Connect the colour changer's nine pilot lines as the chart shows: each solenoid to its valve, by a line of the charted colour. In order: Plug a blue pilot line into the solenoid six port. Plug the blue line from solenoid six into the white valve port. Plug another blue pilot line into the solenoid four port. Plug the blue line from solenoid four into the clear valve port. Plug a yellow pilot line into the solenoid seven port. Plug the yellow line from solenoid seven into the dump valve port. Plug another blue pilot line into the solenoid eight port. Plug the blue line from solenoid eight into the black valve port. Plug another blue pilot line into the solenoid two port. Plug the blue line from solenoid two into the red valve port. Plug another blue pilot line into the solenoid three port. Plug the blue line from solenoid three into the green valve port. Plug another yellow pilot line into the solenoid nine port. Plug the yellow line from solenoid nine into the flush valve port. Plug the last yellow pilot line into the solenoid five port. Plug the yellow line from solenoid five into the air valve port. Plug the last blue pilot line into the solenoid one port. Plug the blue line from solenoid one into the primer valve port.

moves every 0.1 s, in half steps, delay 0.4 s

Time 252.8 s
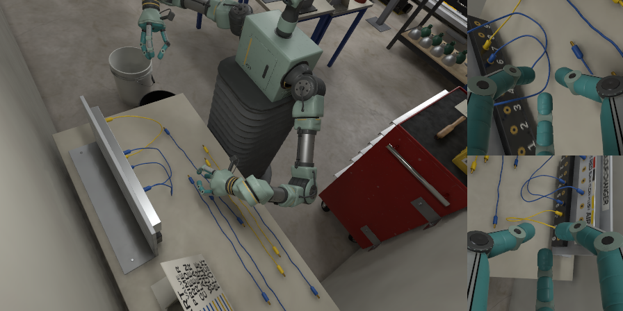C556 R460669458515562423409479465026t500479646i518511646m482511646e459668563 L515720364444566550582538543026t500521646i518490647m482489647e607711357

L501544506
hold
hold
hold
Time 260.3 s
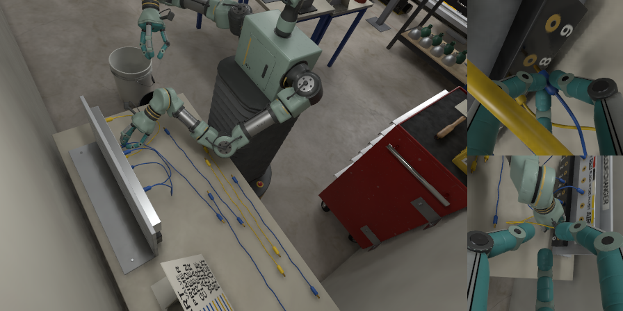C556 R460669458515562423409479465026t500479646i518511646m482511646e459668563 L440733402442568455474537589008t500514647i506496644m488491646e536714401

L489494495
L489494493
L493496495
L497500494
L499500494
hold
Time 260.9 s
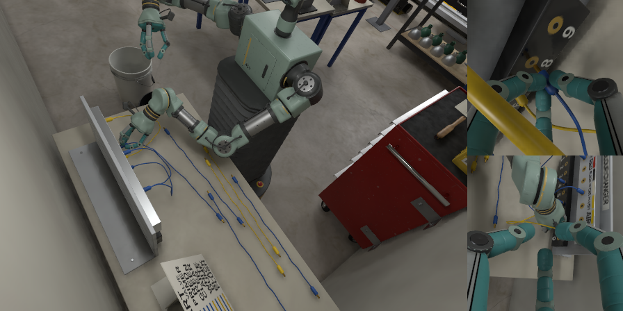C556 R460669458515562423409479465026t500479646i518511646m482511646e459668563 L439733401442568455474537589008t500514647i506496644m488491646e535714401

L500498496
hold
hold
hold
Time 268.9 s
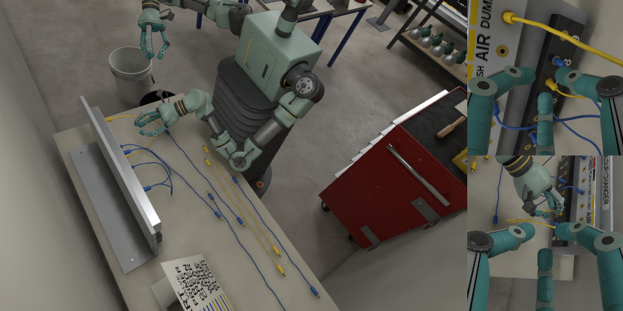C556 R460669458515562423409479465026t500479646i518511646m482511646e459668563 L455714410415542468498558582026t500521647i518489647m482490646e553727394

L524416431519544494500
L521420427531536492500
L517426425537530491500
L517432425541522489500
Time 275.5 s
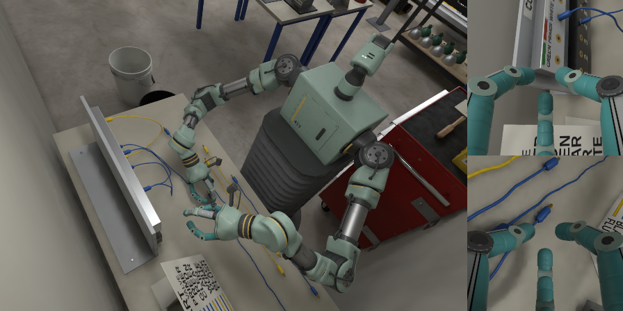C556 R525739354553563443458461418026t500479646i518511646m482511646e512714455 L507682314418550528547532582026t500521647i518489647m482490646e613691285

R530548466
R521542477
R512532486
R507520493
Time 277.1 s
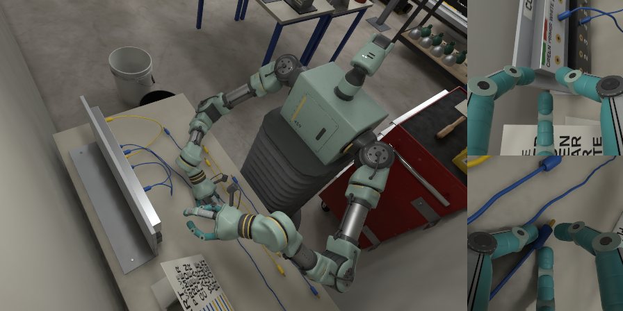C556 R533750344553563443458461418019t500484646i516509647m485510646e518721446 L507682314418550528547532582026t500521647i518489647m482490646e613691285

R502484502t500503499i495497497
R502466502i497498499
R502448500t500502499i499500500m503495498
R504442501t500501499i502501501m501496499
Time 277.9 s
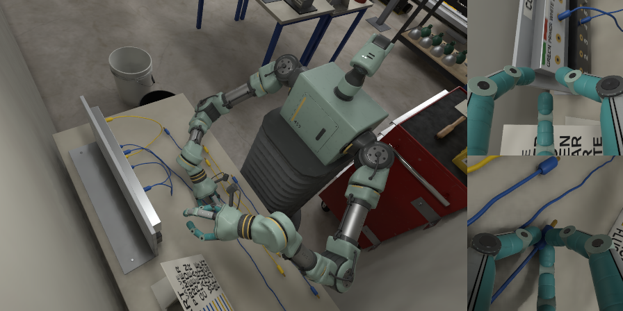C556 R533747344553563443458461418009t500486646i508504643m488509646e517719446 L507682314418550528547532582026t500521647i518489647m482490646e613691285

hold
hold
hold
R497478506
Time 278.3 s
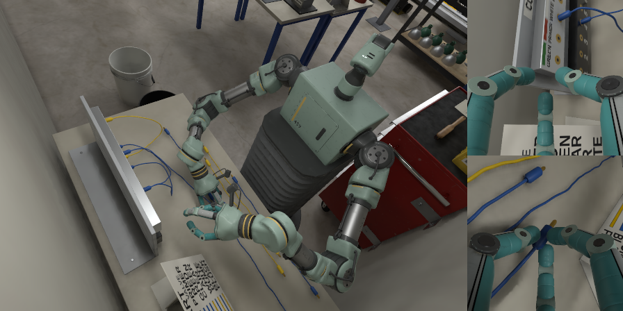C556 R533741344553563443458461418011t500485646i510505644m488508646e515717446 L507682314418550528547532582026t500521647i518489647m482490646e613691285

R491458511
R475430523504506503500
R462416535509514505500
R453416542513526510500
R453426542516536512500
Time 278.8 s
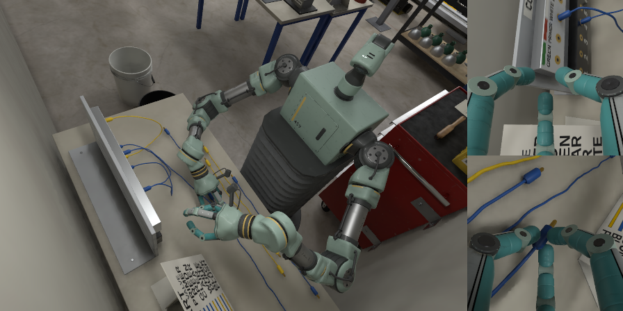C556 R533740344553563443458461418011t500485646i510505644m488508646e515716446 L507682314418550528547532582026t500521647i518489647m482490646e613691285

R457440540520542514500e466442534
R458450537522544513500
R458456535522546511500
R456458534521548509500
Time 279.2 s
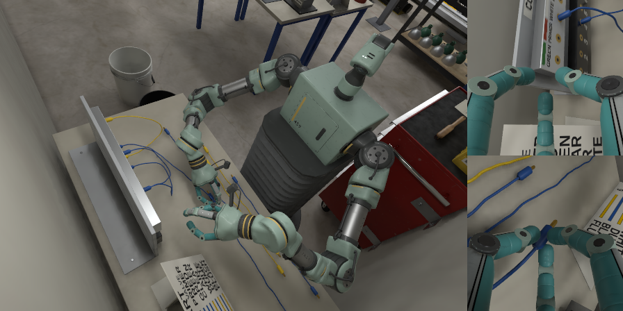C556 R528729348548566442454463420011t500485646i510505644m488508646e508708450 L507682314418550528547532582026t500521647i518489647m482490646e613691285

R456460536519548508500
R454460538519548506500
R453462540517550504500
R453462542514550502500
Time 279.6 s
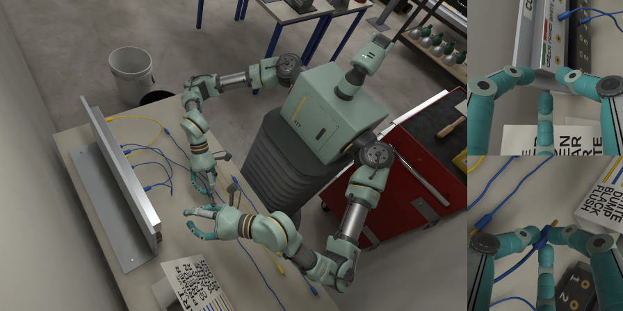C556 R520720354529576441438467428011t500485646i510505644m488508646e503699455 L507682314418550528547532582026t500521647i518489647m482490646e613691285

R451464540510552501500
R451464540506552501500
R448466539504552500500e493468523
R450464538500552500500t500503499m501497500
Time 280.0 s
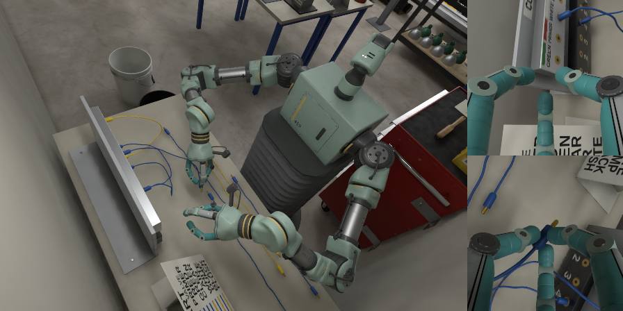C556 R511714360508583445420472446011t500485646i510505644m488508646e498687460 L507682314418550528547532582026t500521647i518489647m482490646e613691285

R450466538496552500500
R452466538492552503500
R455468540491552505500
R454470538487552508500m503496498
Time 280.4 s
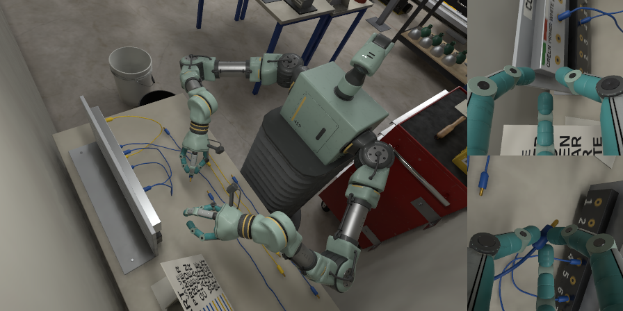C556 R503709367493585448408474470011t500485646i510505644m488508646e497680464 L507682314418550528547532582026t500521647i518489647m482490646e613691285

R452472536485550510500
R451474530483548510500
R447478527483548512500
R444484519484548514500
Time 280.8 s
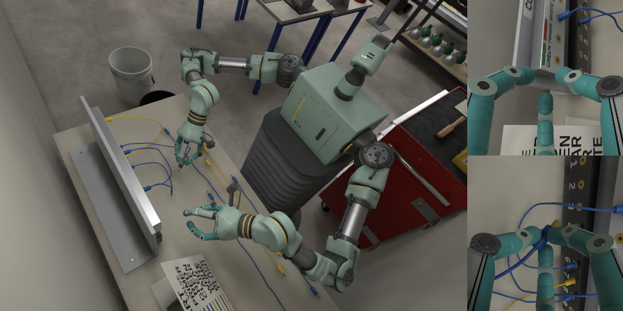C556 R494704373477583449404472498012t500486646i510505644m486509647e497676470 L507682314418550528547532582026t500521647i518489647m482490646e613691285

R437496510482548516500
R429510497484546518500
R421524480486538518500
R419532466490528513500
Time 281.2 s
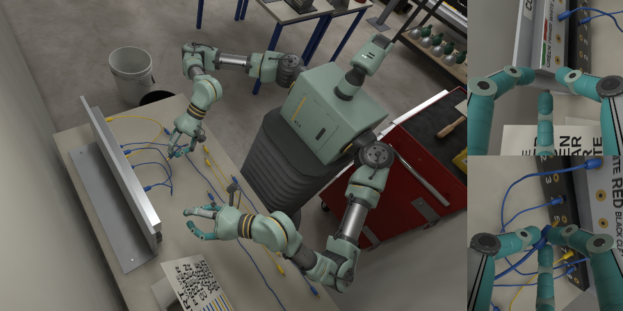C556 R485700378459576450409468526011t500486646i510505644m487508647e497675473 L507682314418550528547532582026t500521647i518489647m482490646e613691285

R429530462495516509500m503497498
R443522467
R465510480t500504499i499500500m505497498
Rt500503499m504497498
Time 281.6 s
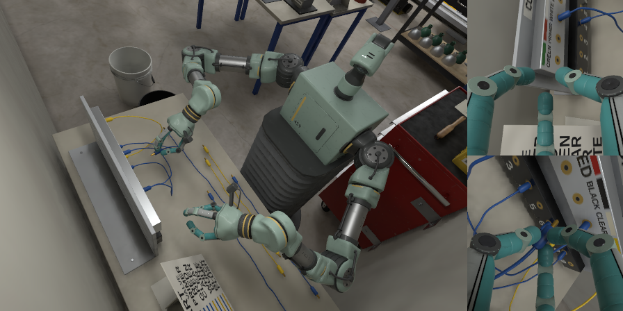C556 R475701378443569456420464548011t500486646i510505644m487508647e498679470 L507682314418550528547532582026t500521647i518489647m482490646e613691285

Rm503497498
hold
hold
hold
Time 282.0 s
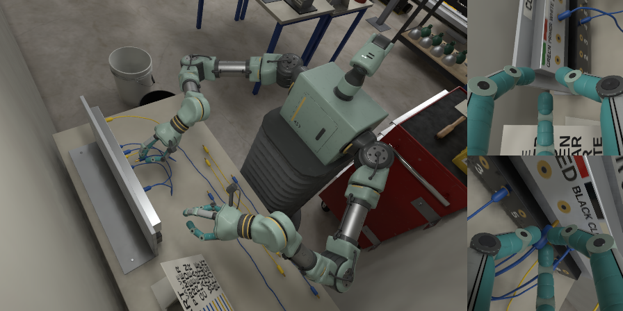C556 R464706372437566459425462554011t500486646i510505644m487509647e498683465 L507682314418550528547532582026t500521647i518489647m482490646e613691285

hold
R501496496502500498500
R499496492503500494500
R497494490507500489500
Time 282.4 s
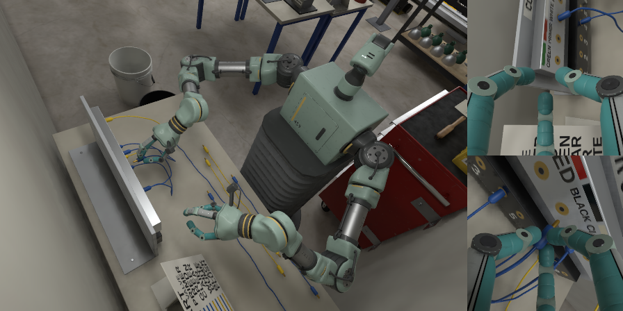C556 R463706372437566459425462554010t500487646i509505644m487509647e498684465 L507682314418550528547532582026t500521647i518489647m482490646e613691285

R495492489508500487500
R495492491508500487500
R495494493507500489500
hold
hold
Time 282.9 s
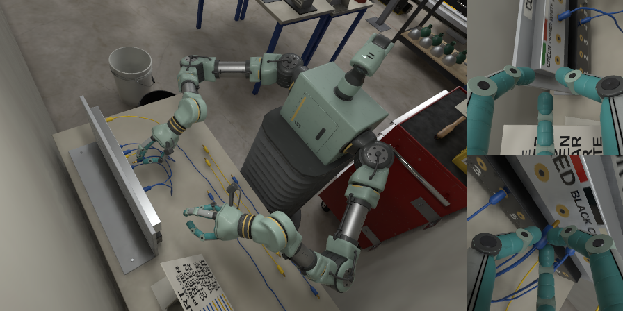C556 R463706371439568460424463553010t500487646i509505644m487509647e497683463 L507682314418550528547532582026t500521647i518489647m482490646e613691285

hold
hold
R498496496
R493496491
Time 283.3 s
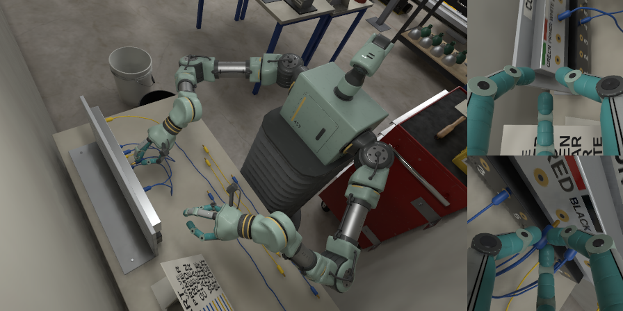C556 R462706370443573462422466552010t500487646i509505644m487509647e496680460 L507682314418550528547532582026t500521647i518489647m482490646e613691285

R491496491
R491498495
R494500499
hold
R498500500
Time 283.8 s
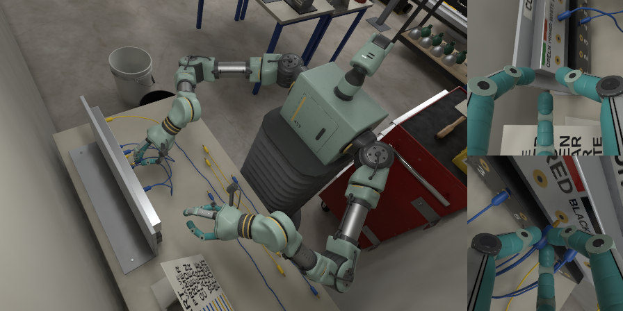C556 R462706369444574463421466552010t500487646i509505644m487509647e496680459 L507682314418550528547532582026t500521647i518489647m482490646e613691285

R498496498
hold
hold
hold
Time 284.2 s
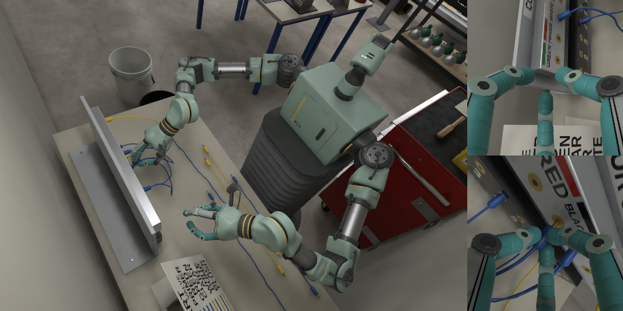C556 R460706368444574463421466552010t500487646i509505644m487509647e496680458 L507682314418550528547532582026t500521647i518489647m482490646e613691285

hold
R500498500
R500500500
R498500498
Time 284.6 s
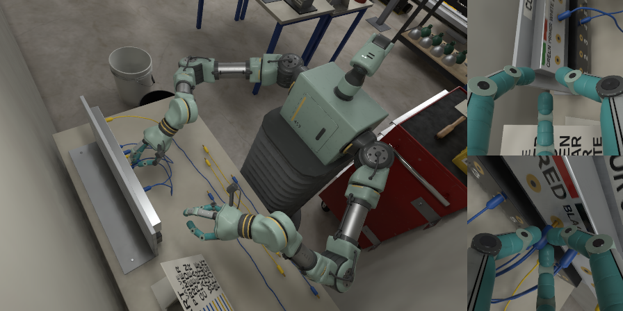C556 R460706368444574463421466552010t500486646i509505644m487509646e496680458 L507682314418550528547532582026t500521647i518489647m482490646e613691285

R496500497
hold
hold
hold
R500498500
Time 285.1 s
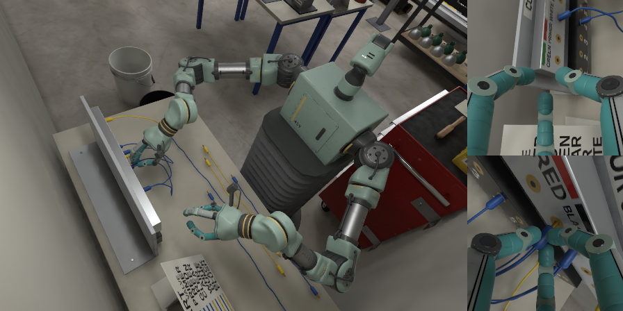C556 R459706368444574463421466552011t500486646i509505644m487509646e496680458 L507682314418550528547532582026t500521647i518489647m482490646e613691285

hold
Rt500504498i499499500m505497498
Rt500502499m502499499
Rt500499500i501500500m500499500
Rt500498500i502501500m498501500
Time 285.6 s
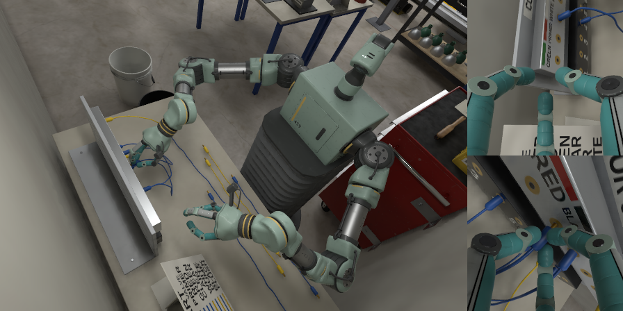C556 R459706367444574463421466552011t500486646i509505644m487508646e496680457 L507682314418550528547532582026t500521647i518489647m482490646e613691285

R500498500t500497500i503502500m497501500
Rt500496500i504503500m497502500
Rt500494500i506504501m495503500
R502496502t500494501i507504502
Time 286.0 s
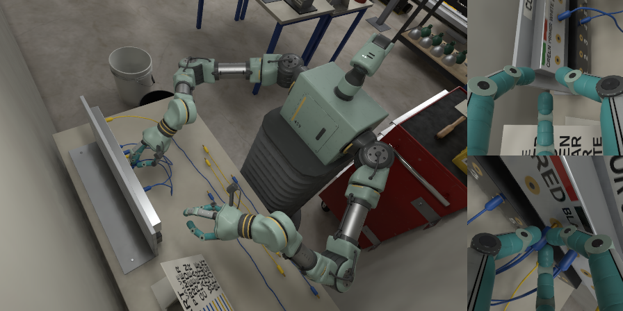C556 R459706367444574463421466552011t500486646i509505644m486508647e496680457 L507682314418550528547532582026t500521647i518489647m482490646e613691285

Ri506503502
Ri505503502
Ri505503502
R502498502497500506500i505503502
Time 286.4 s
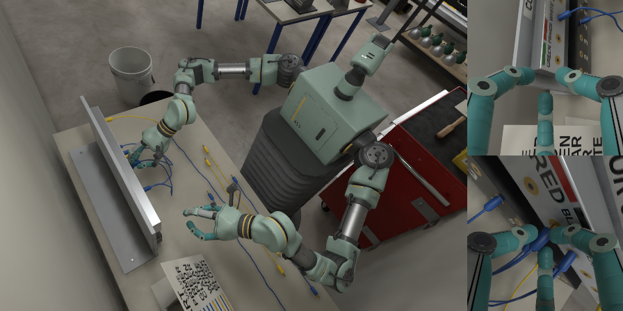C556 R458706367444574463421466552019t500481646i513508644m483510647e496680457 L507682314418550528547532582026t500521647i518489647m482490646e613691285

R507502505488500518500i506503502
R513506508481498529500i506504502
R517508510476498535500i506503501
R520510512472498538500i501500500
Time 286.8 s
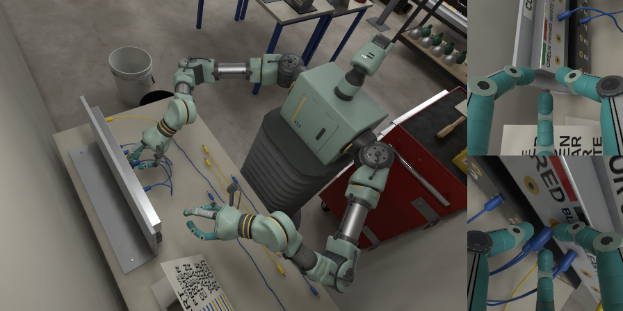C556 R459706367444574463421466552027t500478647i517510646m480512647e496680457 L507682314418550528547532582026t500521647i518489647m482490646e613691285

R519510510472500538500i498499499
R519510510472500538500
R519510508473498540500e540576531
R515506506476498533500e537570526
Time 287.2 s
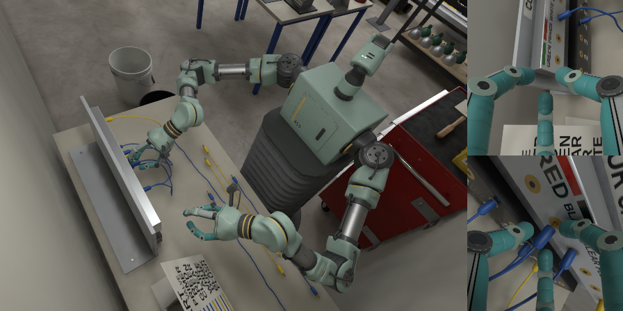C556 R460707368433558455427459555032t500477647i523513648m480512647e499688464 L507682314418550528547532582026t500521647i518489647m482490646e613691285

R511502505e528550515
hold
hold
hold
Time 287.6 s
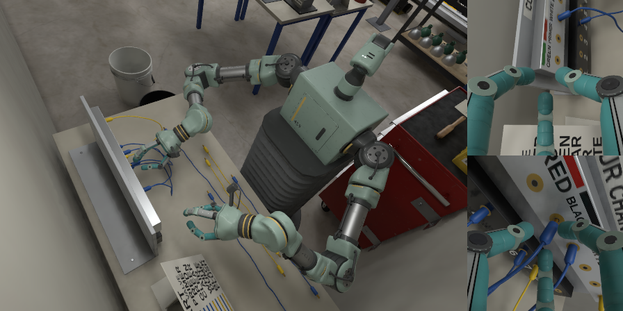C556 R462709369424539448435455561030t500477647i520512647m480512647e503696468 L507682314418550528547532582026t500521647i518489647m482490646e613691285

hold
R504498503t500505500i496498500m504498500
R505498505i495497500m504497500
Rt500506500m504497500
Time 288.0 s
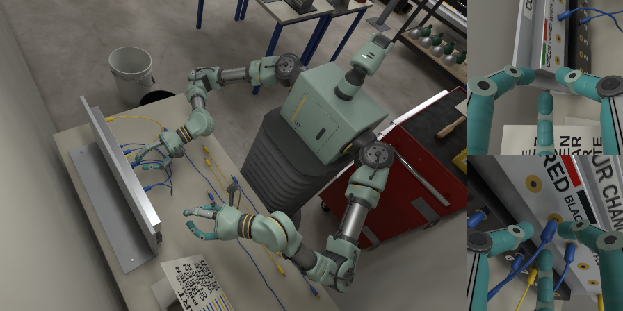C556 R463709369422531446438453563030t500477647i520512647m480512647e506702470 L507682314418550528547532582026t500521647i518489647m482490646e613691285

Rt500506500i495497500m505497500
Rt500505500i495497500m505497500
Rt500506500i495497500
R502494502t500506500i495497500m505497500
R500492500t500506500i495497500m505497500
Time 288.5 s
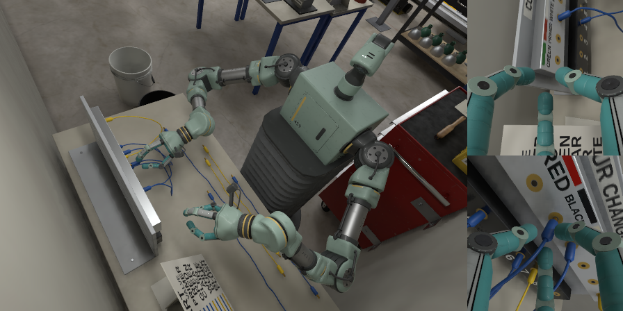C556 R463709370422531446438453563021t500482647i517510647m483510647e507702471 L507682314418550528547532582026t500521647i518489647m482490646e613691285

R500490500t500506500i495497500m505497500
R500490500t500502499i499499499m505497499
R496490497t500507497i492495496m508496496
R491492495t500509496i490494495m510494495
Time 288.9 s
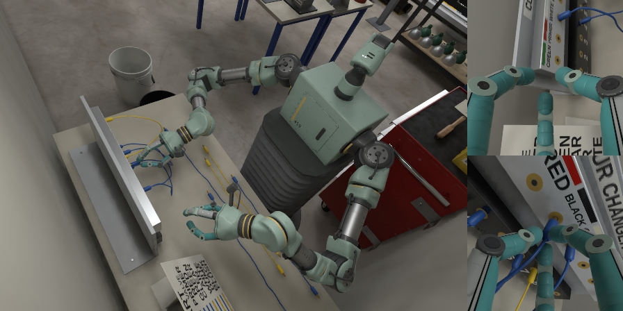C556 R463709370422531446438453563009t500489647i511507647m488507647e507702471 L507682314418550528547532582026t500521647i518489647m482490646e613691285

R489494491
R487496492m509495495
R487496490
R485498490
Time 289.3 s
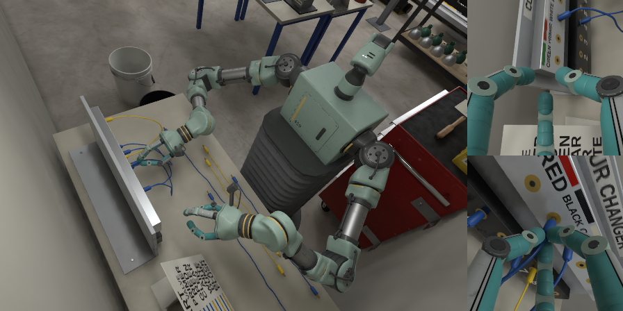C556 R463708370422531446438453563004t500491647i509505647m491505648e506702471 L507682314418550528547532582026t500521647i518489647m482490646e613691285

R480498488
R478498487
hold
hold
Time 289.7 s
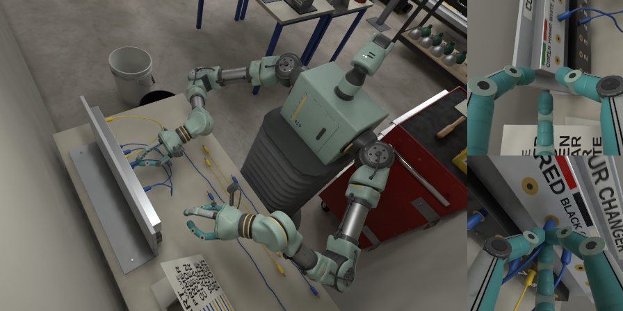C556 R462708369422531446438453563002t500492648i507504647m491506648e506702470 L507682314418550528547532582026t500521647i518489647m482490646e613691285

R489498495
R496498499
R498498502
R502498504
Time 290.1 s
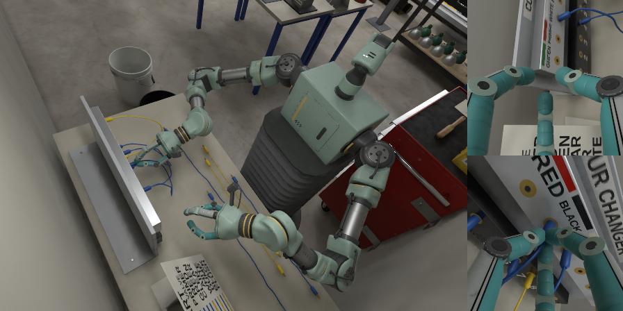C556 R461707368422531446438453563002t500492648i507504647m490505647e506701469 L507682315418550528547532582026t500521647i518489647m482490646e612691285

hold
hold
hold
R498496500 L516504514
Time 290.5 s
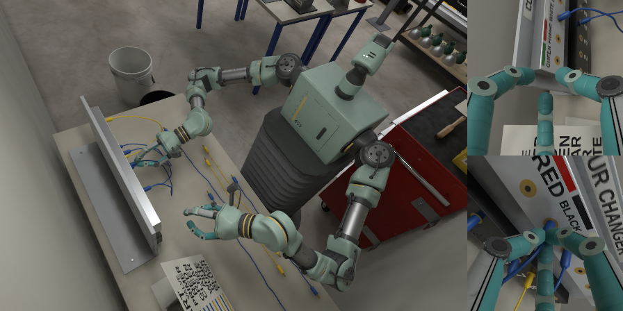C556 R461707368422531446438453563002t500492648i507504647m490506647e506702469 L507682314418550528547532582026t500521647i518489647m482490646e612691285

R500496502t500503497i497498497m505497497 L530512529
R513488510t500494499i505503499m497501499e497494504 L548522546498506500500
R529478523t500487499i510506499m492505499e498490514 L562530563498512498500
R544462533504496498500t500487500i511507501m491506500 L574538573494524497500
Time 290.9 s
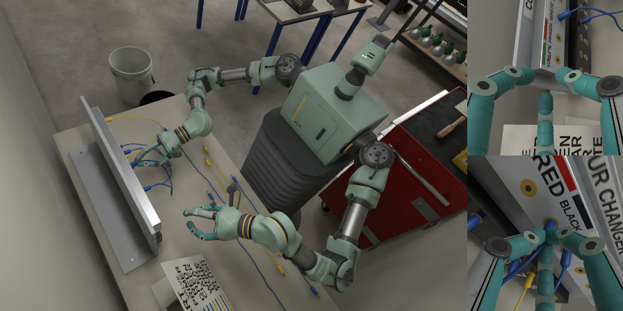C556 R461708368422531446438453563002t500492648i507504647m491506647e506702469 L507682314418550528547532582026t500521647i518489647m482490646e613691285

R549450540507492491500t500491500m492505500 L583544584491536495500
R539450536514484484500t500497500i504502501m496502500 L585552586489542495500
R526458527521478475500 L583560584489546495500e537530503
R514466518525472473500 L576574579489548495500e533540510
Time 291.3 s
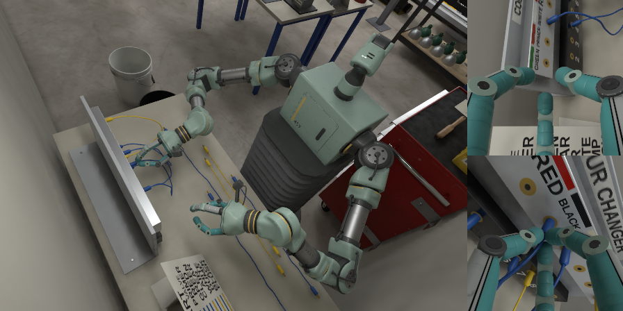C556 R462707370422531446438453563009t500487647i510506645m489506646e506701470 L513685320419550529549532581026t500521647i518489647m482490646e617694284

R510470515527468470500 L565588572489548495500e526546517
R508468515527464474500 L550604558489548495500e521552524
R508466517525462477500 L534616546488548498500e512556531
R506462519522458483500 L519626536488548498500e502558536
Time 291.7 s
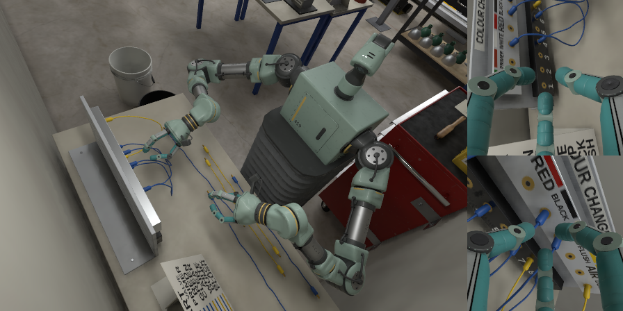C556 R469700375428540443431454556026t500479647i518510647m481511646e504694476 L526693333427554542565535568026t500521647i518489647m482490646e624697284

R503462522517454488500 L510630529488546499500e493556539
R498460520505452495500 L503626522490538499500e489554540
R495460521496452500500 L500614516492528499500e491550539
R493464521487454506500 L499592512494518501500
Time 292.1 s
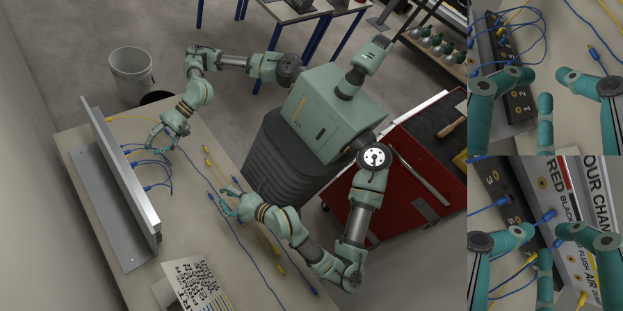C556 R470696377446558439416458535026t500479647i518510647m481511646e501681481 L535709343441559555580537547026t500521647i518489647m482490646e628705287

R488468520483460508500 L501570510
R484470518483468508500 L501542506
R482472516485476508500
R487480512 L502506500
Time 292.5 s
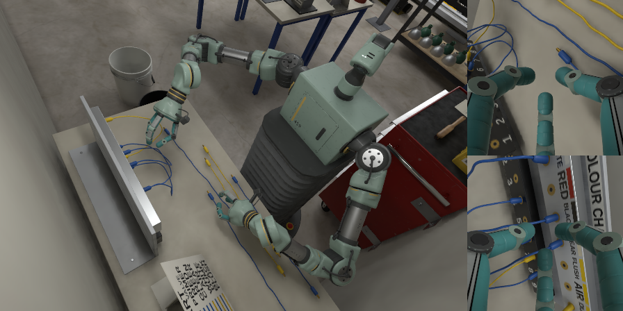C556 R470691380465564431409461511026t500479647i518510647m481511646e501675487 L536729348455562564589539525026t500521647i518489647m482490646e628714293

R493488507
hold
hold
hold
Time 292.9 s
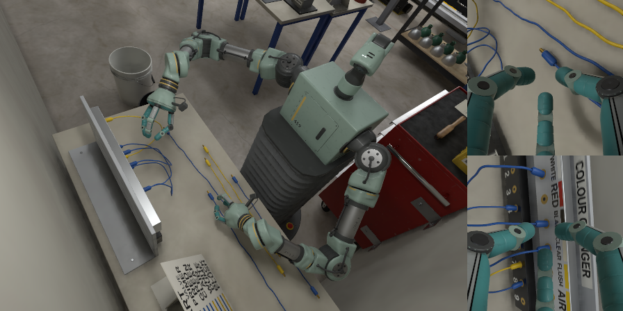C556 R468686383477556420409458496026t500479647i518510647m481511646e504675493 L536739349457563565590539521026t500521647i518489647m482490646e628718296

L494502515
L484508530
L473522546
L470534550
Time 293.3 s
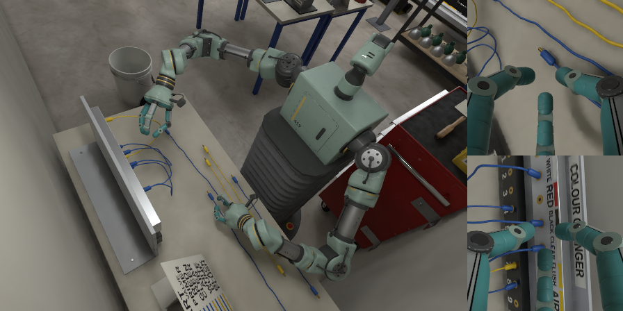C556 R467685384479554419410457494026t500479647i518510647m481511646e504675494 L536739349457563565590539521026t500521647i518489647m482490646e628718296

L472546548
L477546539
L485542528
L494532517
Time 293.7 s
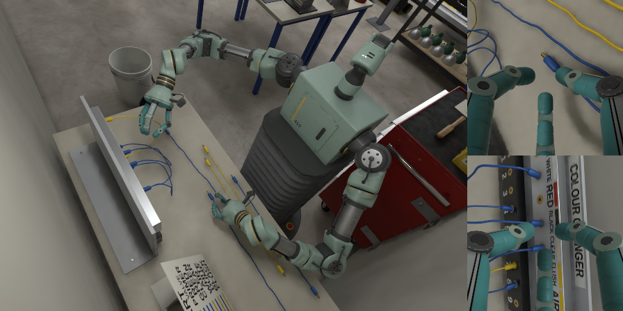C556 R467685384479554419410457494026t500479647i518510647m481511646e504675494 L533741353457563565590539521026t500521647i518489647m482490646e626719298

L499520508
L500508502500500500500
L502504500
hold
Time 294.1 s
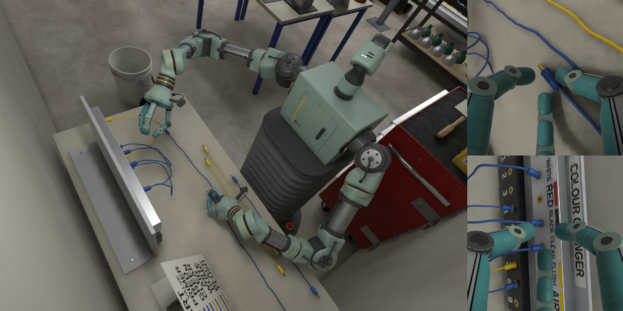C556 R467685384479554419410457494026t500479647i518510647m481511646e504675494 L529749359457563565590539521026t500521647i518489647m482490646e622724304

hold
L500506498t500497500i496503499m503502500
L500508496t500496500m504502500
Li496503500
Lt500497501i496502500m503502500
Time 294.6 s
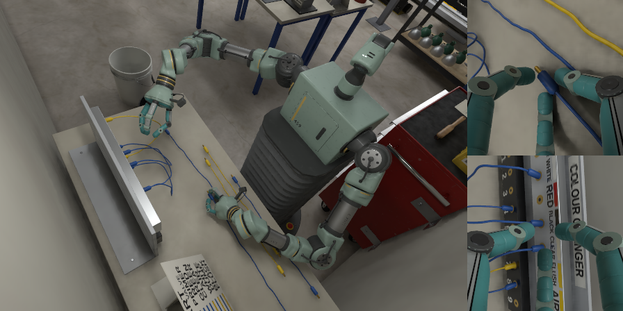C556 R467685384479554419410457494026t500479647i518510647m481511646e504675494 L529750360457563565590539521025t500520646i518489647m482490646e621725306

Lt500502501i499500500m500501500
L502502500t500499500i496502498m504504498
L502492500t500498499i495503497m506505497
L502478500t500497499i494503497m507506497
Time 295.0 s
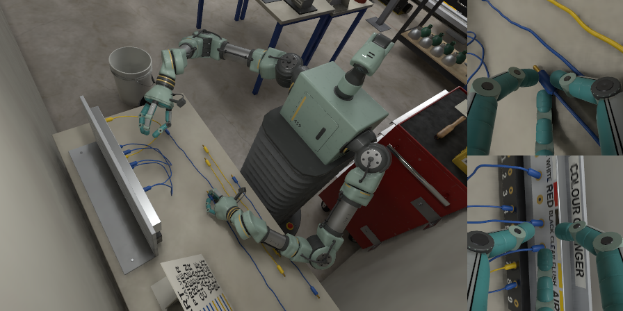C556 R467685384479554419410457494026t500479647i518510647m481511646e504675494 L528751360457563565590539521016t500515645i514492646m486491646e621725306

L502460500m506505497
L502446500t500497499i500501500m502504499e484482486
L502444500i502499501m500503499
L502450502t500497499
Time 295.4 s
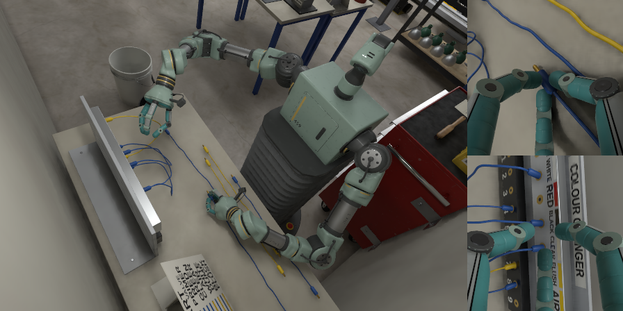C556 R467685384479554419410457494026t500479647i518510647m481511646e504675494 L528751360457563565590539521011t500514646i510494645m488491646e621725306

L502466500
Lt500498499m502504499
L502492500
hold
